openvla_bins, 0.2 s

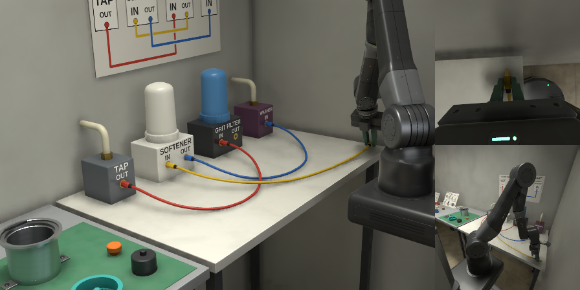R 541 -10 1932, 23 80 55, 80 16 -58, 16. Camera 640, -3 -95 -31

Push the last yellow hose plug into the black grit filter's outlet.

128 106 121 128 128 128 0
